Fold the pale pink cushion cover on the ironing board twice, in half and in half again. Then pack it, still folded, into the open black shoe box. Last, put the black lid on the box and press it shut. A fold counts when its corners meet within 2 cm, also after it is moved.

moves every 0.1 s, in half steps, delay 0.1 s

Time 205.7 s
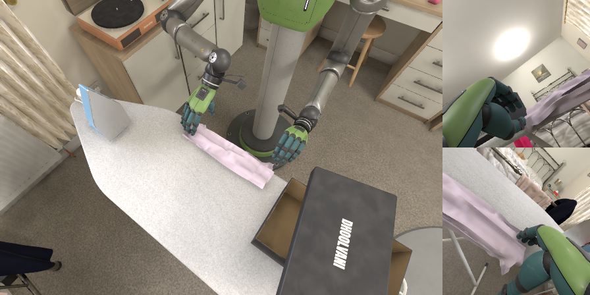C562 R482672373490599487441484421096t515488623i521606624m504607626r487607622l472605602e453639468 L545672338445541427524591533016t515469624i521438625m504437625r488438622l473435609e622671451

R500506500
R500504500
hold
R500502500
R500502500
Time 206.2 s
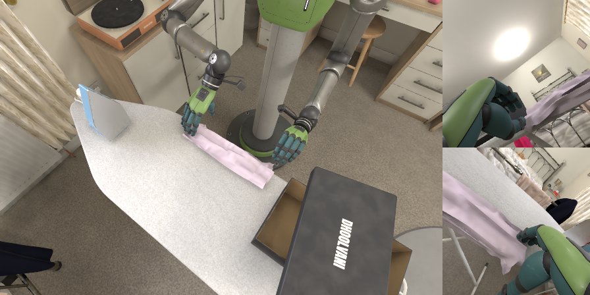C562 R482673373490599487441484421096t515488623i521606624m504607626r487607622l472605602e453640468 L545672338445541427524591533016t515469624i521438625m504437625r488438622l473435609e622671451

hold
hold
hold
R500502500
hold
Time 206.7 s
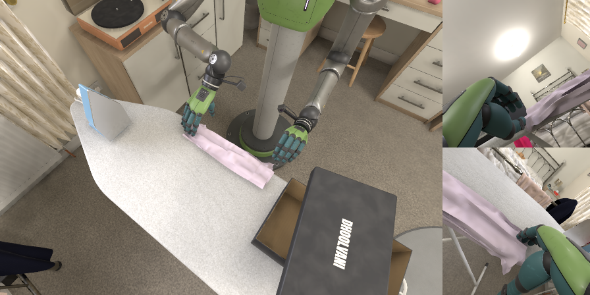C562 R482673373490599487441484421096t515488623i521606624m504607626r487607622l472605602e453640469 L545672338445541427524591533016t515469624i521438625m504437625r488438622l473435609e622671451

R500502500
R500504500
hold
hold
Rm500499500
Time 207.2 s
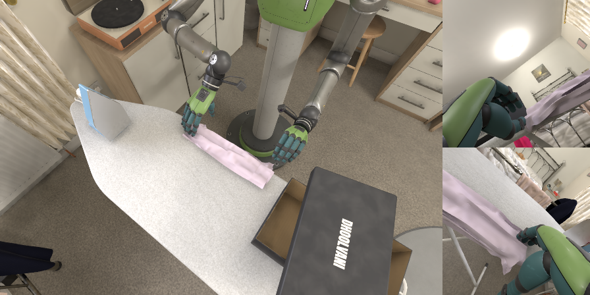C562 R482674372490599487441483421096t515488623i521606624m504607625r487607622l472605602e453640469 L545672338445541427524591533016t515469624i521438625m504437625r488438622l473435609e622671451

hold
hold
R496504497
R491504491
R486502487
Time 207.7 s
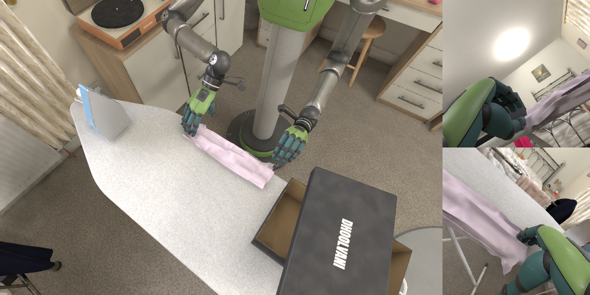C562 R482674372490599487441483421096t515488623i521606624m504606625r487607622l472605602e453640469 L545672338445541427524591533016t515469624i521438625m504437625r488438622l473435609e622671451

R485502485
R483504486
R483502486m500501500
R487502489
hold
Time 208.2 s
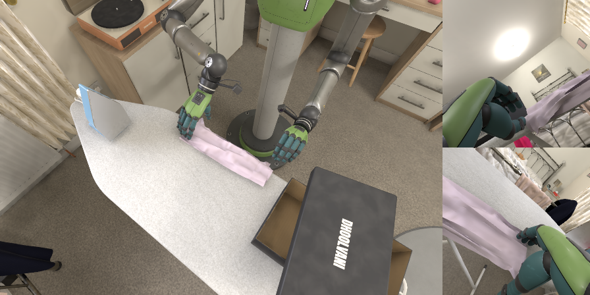C562 R478674369489599487441483421096t515488623i521606624m504605625r487607622l472605602e453639468 L545672338445541427524591533016t515469624i521438625m504437625r488438622l473435609e622671451

Rm500502500
hold
hold
hold
Rm500501501
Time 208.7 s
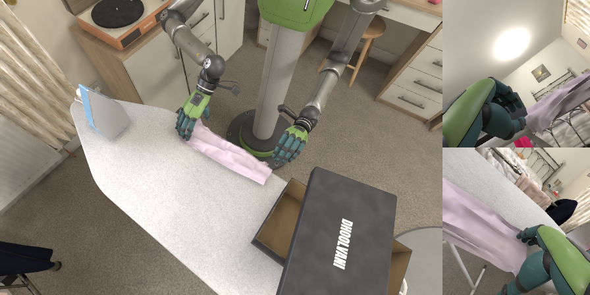C562 R478674368490599487441483421096t515488623i521606624m504607625r487607622l472605602e453639467 L545672338445541427524591533016t515469624i521438625m504437625r488438622l473435609e622671451

hold
R499490503498500501500
R500468509496500502500m499500500
R503456523491500505500m500499500
R508464544482498512500
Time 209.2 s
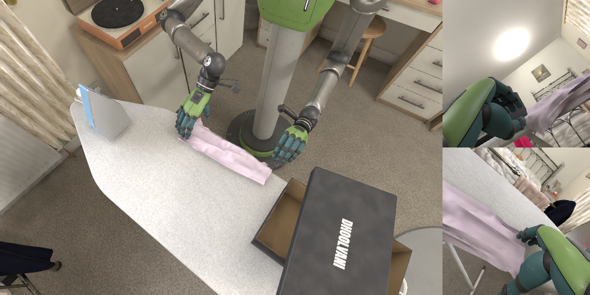C562 R478671369489598486441482421096t515488623i521606624m504608626r487607622l472605602e452639468 L545672338445541427524591533016t515469624i521438625m504437625r488438622l473435609e622671451

R507484555475498516500
R505508556474500519500e491510564
R505518543481500515500
R504512520490500507500
hold
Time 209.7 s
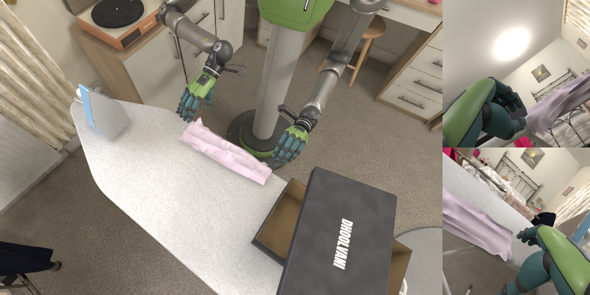C562 R479668381476591467446459426096t515488623i521606624m504607626r487607622l472605602e449640481 L545672338445541427524591533016t515469624i521438625m504437625r488438622l473435609e622671451

hold
hold
R495496491505494497500t500505501i500490501m500494499r500495500l500496502 L501474502t500506500i500494500m500494500r500494500l500494500
R491492484509490495500t500510501i500485501m500489499r500489500l500492504 L500450500t500511500i500489500m500489500r500488500l500490500
R491490482511488494500t500512501i500485501m500489500r500488500l500492504 L497450495507504492500r500490500l500490500
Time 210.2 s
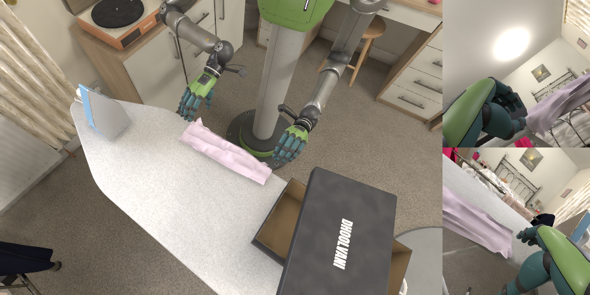C562 R479668381477591467447459425096t515489623i521603625m504605626r487606622l472604602e449640482 L545670338446541427524591533019t515470624i521437625m504436625r488436622l473434609e623671451

R493490483512488493500t500513500i500487500m500488500r500488500 L493464490517508484500i500494500r500494500
R492488481512488493500t500512500i500487500m500487500r500488500l500495503 L492476489521512480500r500498500
R492488481511488494500t500512500i500488500m500488500r500488500l500491503 L491484491523514479500
R492490481511486494500t500513500i500490500m500488500r500488500l500490503 L493486490523514476500
R492490481511486494500t500512500i500495500m500488500r500488500l500490501 L492488489523512476500e575442369
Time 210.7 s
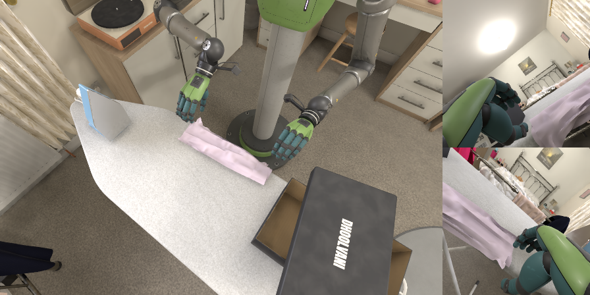C562 R477665376485596475454470416059t515508624i521580625m504585625r487586622l472592608e445635479 L544662336447558438539581543038t515480624i521427625m504427625r488426622l473424609e642667430

R490490481511488494500t500501500i500499500m499500500r500494500l500491499 L489490488523512476500e557432369
R492490481511488494500t500504500i500496500m500499500r500496500l500492498 L491490487525514475500e542426375
R492490481511488494500t500501500i500498500m500497500l500504499 L492490489525514475500e526426388
R493492483511488494500t500504500i500499500m500495500l500502500 L492490489523514476500
R494494485511488494500t500501500i500499500m500499500r500499500l500498500 L491494487523514476500
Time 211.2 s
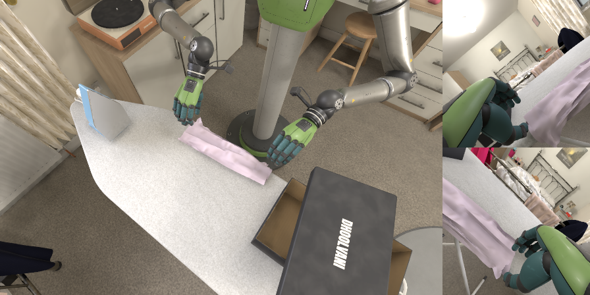C562 R475663372492598483463482409042t515518624i521573625m504577625r487575622l473578609e443629475 L542660333458581459561559553038t515480624i521427625m504426625r488426622l473424609e655650397

R493494488512488493500t500507499i500497500m500500499 L492496486525514475500
R493496488513488495500t500502500i500499500m500499500l500497500 L493498488525512475500
R494498485512486496500t500500501i500502500 L492500489522512474500
R494502485510486497500t500498500 L489504488520514473500
R493506488510488497500e498484483 L487510489517514473500
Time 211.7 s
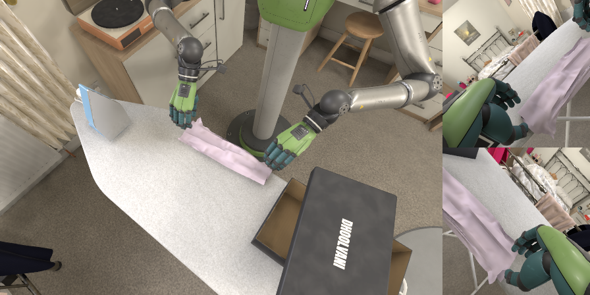C562 R474662368498600494474494404036t515521624i521572625m504574625r487574622l473576609e442625470 L541660330475595482577531555038t515480624i521427625m504426625r488426622l473424609e652635378

R494510489512488498500 L488514491516514471500
R495512491512488498500t500499500 L491516491516514471500
R496514493510490497500 L491516491517514473500
R497514495505492497500 L492518493515512474500
R497518499504494498500 L493526495512508480500
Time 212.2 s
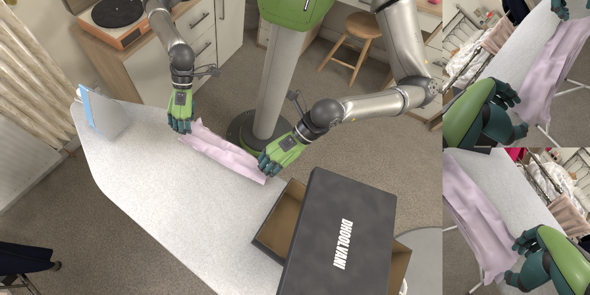C562 R472664366501600503484504401038t515520624i521574625m504574625r487574622l473576609e442622466 L539663328497600497588503548038t515480624i521427625m504426625r488426622l473424609e639629368

R498522501 L495534496508506489500
R500514500 L499524498
hold
R500500500 L500500500
hold
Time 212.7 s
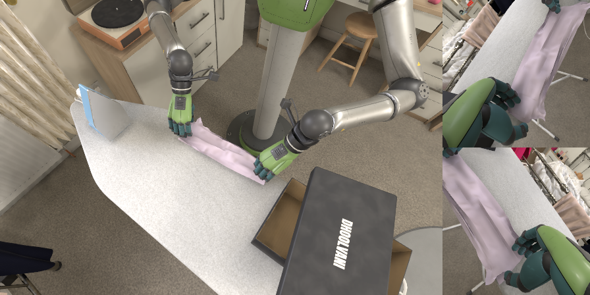C562 R472668365502600506487506401039t515520624i521574625m504574625r487574622l473576609e442623466 L539669327510599505590489542038t515480624i521427625m504426625r488426622l473424609e634630366

hold
hold
R500504500 L500506500
R500510500 L500512500
R500512500 L500514500
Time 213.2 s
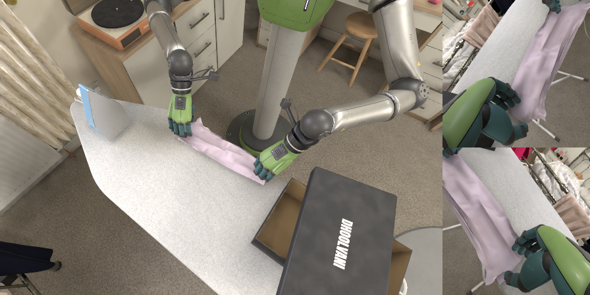C562 R472668365502600506487506401039t515520624i521574625m504574625r487574622l473576609e442623466 L538669327510599505590489542038t515480624i521427625m504426625r488426622l473424609e634630366

R500512500 L500512500
R500508500 L500508500
hold
hold
hold
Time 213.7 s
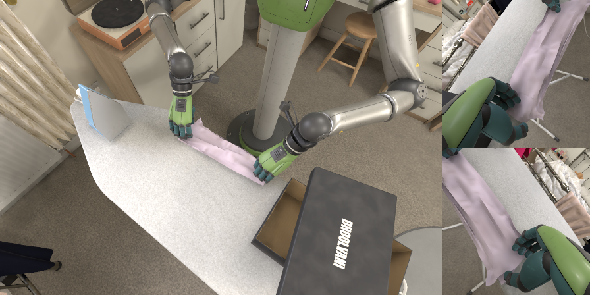C562 R472671365502600506487506401039t515520624i521574625m504574625r487574622l473576609e443624466 L539672327510599505590489542038t515480624i521427625m504426625r488426622l473424609e634631367

hold
R500502500
L500502500
R500502500 L500504500
hold
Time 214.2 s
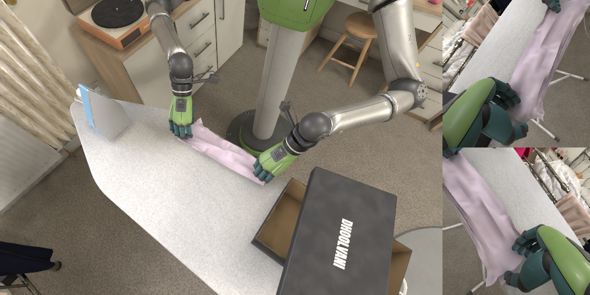C562 R472671365502600506487506401039t515520624i521574625m504574625r487574622l473576609e443624466 L539672327510599505590489542038t515480624i521427625m504426625r488426622l473424609e634631367

R500504500 L500504500
hold
hold
L499504498
L497502495i500499501
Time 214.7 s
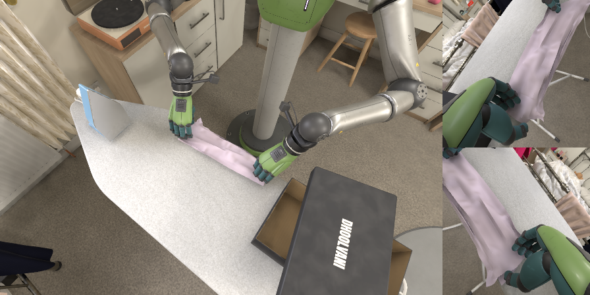C562 R472671365502600505487506401038t515520624i521573625m504573625r487574622l473576609e443624466 L538673327509599505590490542038t515480624i521427625m504427625r488426622l473424609e634631367

L495502491m500499501
L493502488i500497501
L493504488
L492504489i500496500
Rm500501501 L494502489m500499500
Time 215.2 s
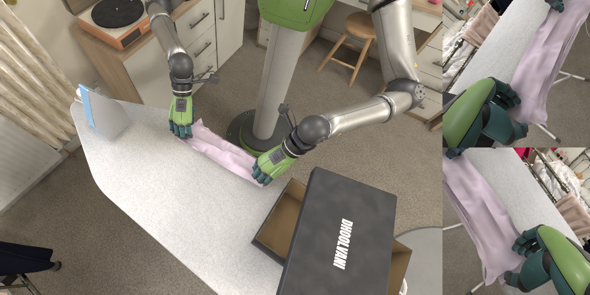C562 R472671365502600505487506401038t515520624i521573625m504573625r487574622l473576609e443624466 L537673325509599505590489542037t515480624i521428626m504427625r488426622l473424609e632631366

L497502495499500498500i500496500
Ri500500501 Li500496500
Li500497500m500499500
hold
hold
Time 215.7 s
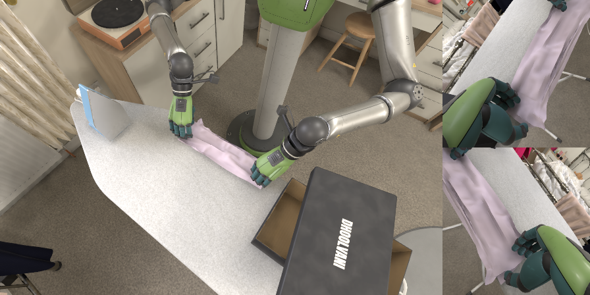C562 R472671365502600505487505401038t515520624i521573626m504573625r487574622l473576609e443624466 L536673324510599504590489542039t515480624i521426625m504426625r488426622l473424609e630630366

Ri500501500m501501500
hold
L499502498
L496502493
Ri500501499 L492502489i500498501
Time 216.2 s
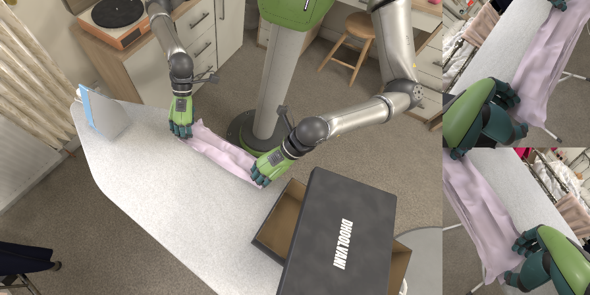C562 R472671365502600505487505401038t515520624i521573626m505574625r487574622l473576609e443624466 L536673324510599504590489542039t515480624i521426625m504426625r488426622l473424609e630630366

L490502485
Rm499501500 L490502485i500498501
L493502488
hold
Ri500500501
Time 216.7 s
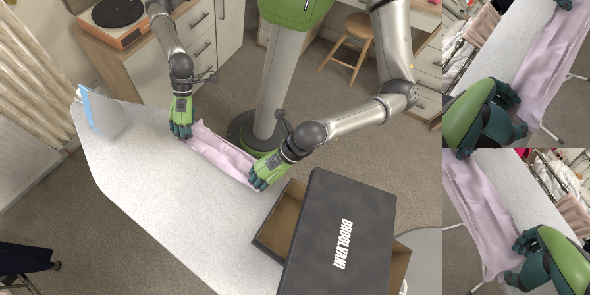C562 R472671365502600505487506401039t515520624i521574625m504574625r487574622l473576609e443624466 L534673321510599505590489542039t515480624i521427626m504426625r488426622l473424609e627630365

Rm500501501
hold
R499506503494502501500
R499508503486502503500
R499508503489500501500 Li499497500
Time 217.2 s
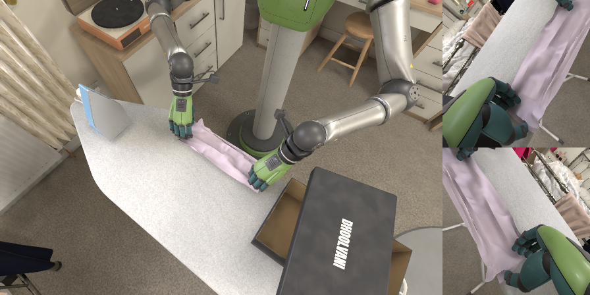C562 R472671365501600503487503401038t515520624i521573626m504573625r487574622l473576609e443625467 L534673321510599504590489542039t515480624i521427626m504426625r488426622l473424609e627630365

hold
hold
Li500497500
hold
Rt500501500i500501499
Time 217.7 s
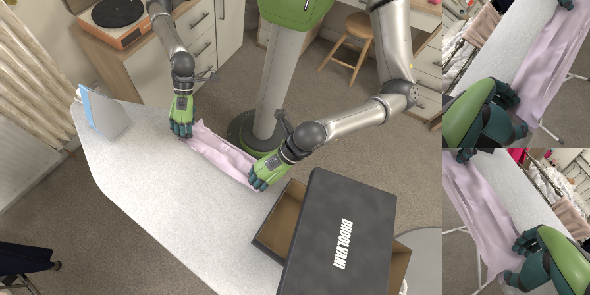C562 R472671365501600498487498401038t515520624i521573626m504573625r487574622l473576609e442626470 L534673321510599504590489542039t515480624i520426625m504426625r488426622l473424609e627630365

hold
hold
Lm500501500
Ri500500501 Li501498500
Rt500499501i500501501m499504501r500502500l500501500
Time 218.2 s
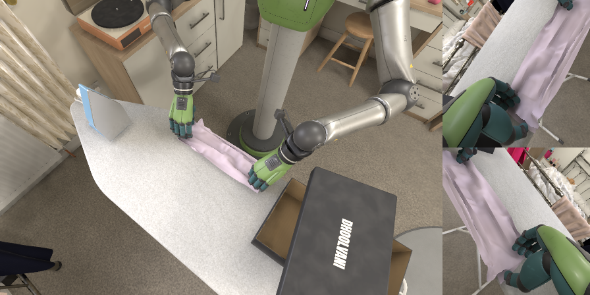C562 R472671365501600498487499401039t515520624i521574625m504573625r487574622l473576609e442626469 L534673321510599504590489542039t515480624i521426625m504426625r488426622l473424609e627630365

R497506499500504500500 Li501499500
R496506497500510500500t500498500i500502500m499505500r500502500l500502500
R496506497501512502500t500496500i500502500m500505500r500502500l500503500
R496506497501512502500t500498500i500501500m500503500r500501500l500501500 Lm500499500
R496506497500512500500t500495500i500503500m500505500r500503500l500503500 Li500499501
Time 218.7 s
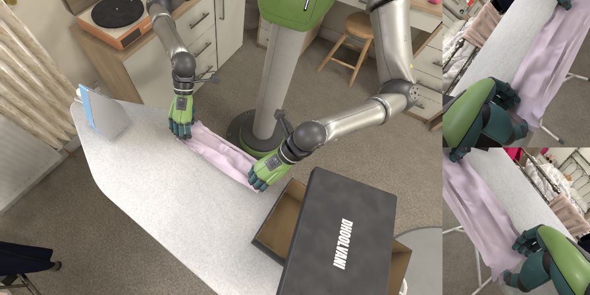C562 R471671365500600499481499402044t515518625i521576626m503577625r487576622l473578609e443626469 L534673321510599504590489542039t515480624i521426625m504427625r488426622l473424609e627630365

R496506497500510500500t500495500
R496506497500506500500m500504500
Rt500496500 Li500499500
Rm501502500
Rm501501501
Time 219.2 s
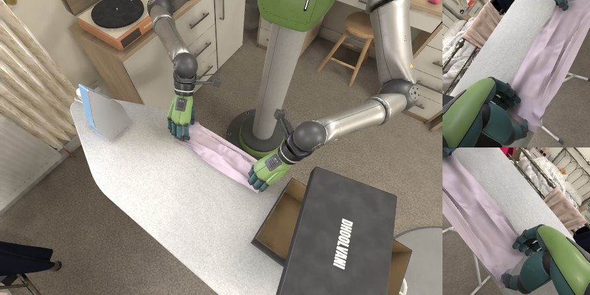C562 R471671364501600499475499403050t515515624i521579626m504581625r487579622l473581609e444627468 L534672321510599504590489542039t515480624i521426626m504426625r488426622l473424609e627630365

hold
Ri500501500m500499501 Li499499500
Rm500499500 L500504500499500503500
L500506500496500509500
Rt500498500m500499500 L502508499494500514500
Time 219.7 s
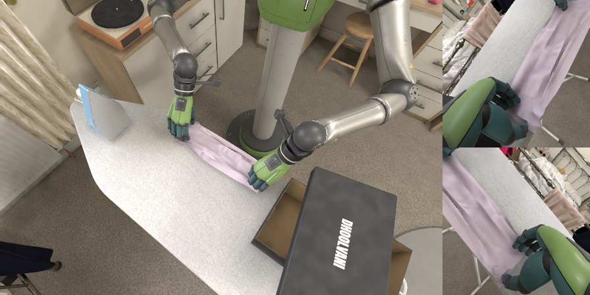C562 R471671364500600498474498403051t515514624i521579626m504581626r487579622l473581609e444627468 L534673321509600504590490542039t515480624i520427625m504426625r488426622l473424609e627630365

L502508499492500515500i500498501
Rm500498500 L501506497493500513500m500500501
Li501497501
L500506500499500503500
Rm500498500 Lt499499501i500501500
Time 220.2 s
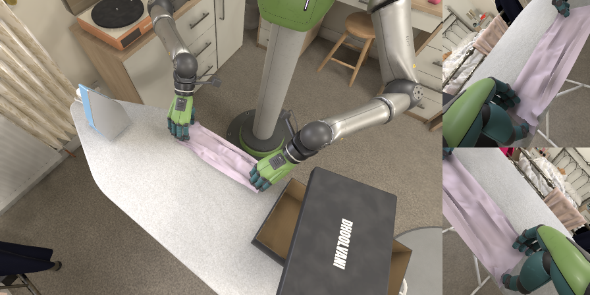C562 R471671364500600498474498403051t515514624i521579626m504581625r487579622l473581609e444627468 L534673320498600499591502542040t516481624i521425626m504426626r488426622l473424609e632633368

Rt500499500m500497500 L500506500
hold
L499506498i500500499
hold
Lt499499500
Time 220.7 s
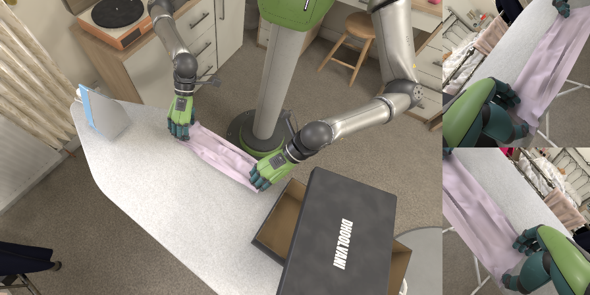C562 R471671364500600498474498403050t515514624i521579626m504579625r487579622l473581609e444627468 L534673320498600499591502542039t515481625i521426626m504426626r488426622l473424609e633633368

hold
hold
L500506500500500500500
L500506500501500497500t499498499
L499506498501498497500t499500499i500499500m500498499r500498500l499498500
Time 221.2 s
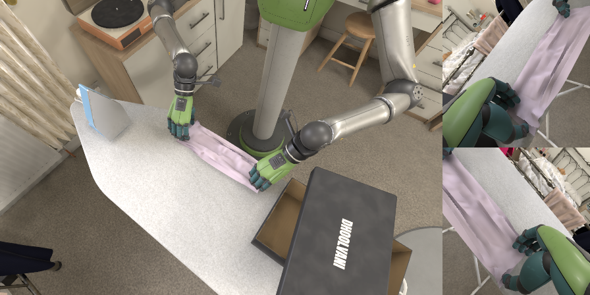C562 R471671364500600498474498403050t515514624i521579626m504579625r487579622l473581609e444627468 L534673320498600499591502542040t515481625i521426625m504426626r488426622l473424609e632633368

L498506496501492497500
R498508501500502500500t500498501i500502500m499500500r500502500l500502500 L499504494500486500500t499502500i500497501m500496500r500497500l500496500
R497508499500506500500t500497501m500501500 L498504492498484501500t499503500i500497500m500496500
R497506499500508500500t500495500i500503500m500503500r500504500l500504500 L498504492498486501500t499504500i500495500m500494500r500497500l500496500
R496508497500508500500m500504500 L496506493500486500500t499504500i500495500m500496500
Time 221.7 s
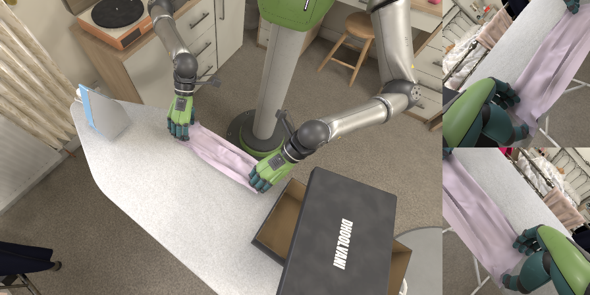C562 R471671364500600498473498404051t515514625i521581626m504579625r487580622l472583609e444627468 L534673320500600500587500550044t515483624i521424625m504423625r488423622l473421609e631633368

R496508497500508500500t500495500 L497506495500488500500t499503500m500499500r500498500
Rm500502500 Li500499500
hold
Rt501497500
Rm500501500 Lt500500501m500501501
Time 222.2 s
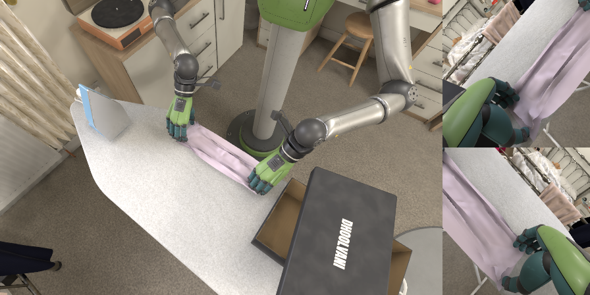C562 R470671363501600498468498405057t515511625i521582626m504583625r487583622l472586609e445628467 L533673319500600500583500556051t514487624i521420625m504420625r487421622l472418609e630634368

R501506502 L502504499
R500504504491500505500 L504502500493500508500
R501500506481500508500 L505500502487500518500t501500500i500501500
R502498508475500509500 L506498503486500524500t500499500
R503498505475500509500 L506498503486500524500
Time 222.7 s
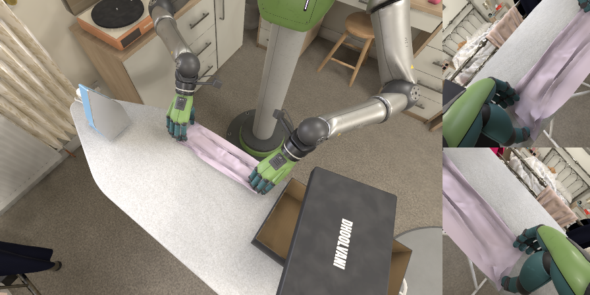C562 R470670364498600492468492406057t516510624i521582626m504583625r487583622l472586609e444629469 L533673319494600495582508556051t515486625i521420625m504421626r487421622l472418609e633635369

R502502504482500505500t500498500 L504500503488500516500
Lt500499500m500500499
Lt500499500
Rt500499500
R500504500 L499502498t500498500
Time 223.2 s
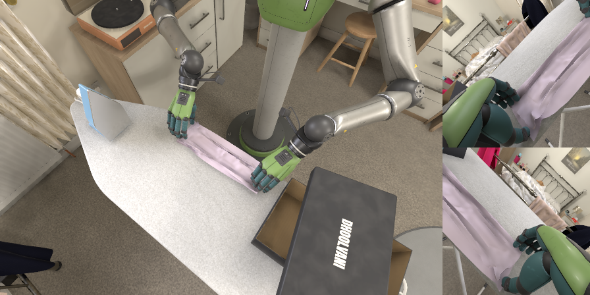C562 R470669364494598480469479407058t515510624i521582626m504583625r487583622l472586609e444631474 L534672319483598488581521555050t515487625i521421625m504421625r487421622l472418609e639637373

R504488498 L496486502499500503500
R508468493496500502500t500499500 L493468504497500504500t500498500
R523462483487500505500t500501500 L479466511492498511500
R535478477480500509500 L465478519487496518500t500501500
R539496475480500509500 L463496520488496520500t500501500
